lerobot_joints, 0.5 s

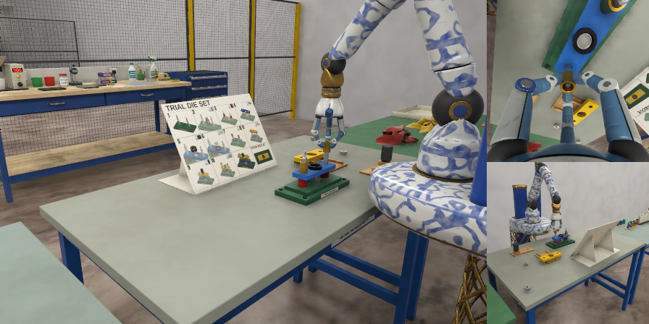R joints -23 15 -24 126 9 41 -7, 414 5 145, 0 -1 -100, 100 0 0, 19, tips 0 -17 146, 15 8 146, -16 9 146. Torso joints 591. Base. Camera -200 1027 442, 66 -69 -30, -72 -70 1
{"j1.pos": -22.7, "j2.pos": 15.2, "j3.pos": -24.0, "j4.pos": 125.5, "j5.pos": 8.8, "j6.pos": 40.9, "j7.pos": -7.4, "grip.pos": 13, "thumb_x.pos": 0.0, "thumb_y.pos": -17.1, "thumb_z.pos": 145.7, "index_x.pos": 15.3, "index_y.pos": 8.3, "index_z.pos": 145.9, "middle_x.pos": -15.7, "middle_y.pos": 8.5, "middle_z.pos": 145.8, "t1.pos": 591.0, "forward.pos": 0.0, "left.pos": 0.0, "turn_left.pos": 0.0}

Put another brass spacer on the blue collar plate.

{"j1.pos": -22.2, "j2.pos": 20.9, "j3.pos": -23.9, "j4.pos": 127.5, "j5.pos": 14.3, "j6.pos": 34.1, "j7.pos": -12.3, "grip.pos": 3, "thumb_x.pos": 0.0, "thumb_y.pos": -6.9, "thumb_z.pos": 140.5, "index_x.pos": 1.2, "index_y.pos": -0.5, "index_z.pos": 137.9, "middle_x.pos": -2.3, "middle_y.pos": 0.6, "middle_z.pos": 138.3, "t1.pos": 591.0, "forward.pos": 0.0, "left.pos": 0.0, "turn_left.pos": 0.0}
